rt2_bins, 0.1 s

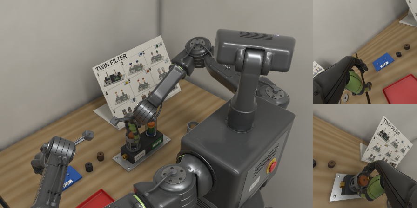R 462 -33 941, 0 0 -100, 90 -44 0, 48, tips 13 15 124, 24 78 125, 6 77 125, -10 43 56, -22 42 51. L 442 316 1024, 1 0 -100, -100 1 -1, 35, tips 15 -22 124, 24 -72 125, 7 -72 126, -10 -40 66, -21 -39 60. Base. Camera -261 610 1862, 53 -57 -62, -73 -69 1

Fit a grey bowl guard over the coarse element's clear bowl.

0 128 128 126 128 128 128 168 128 128 128 128 128 128 128 128 128 128 128 128 128 128 128 128 128 128 128 128 128 160 128 128 128 128 128 128 128 128 128 128 128 128 128 128 128 128 128 128
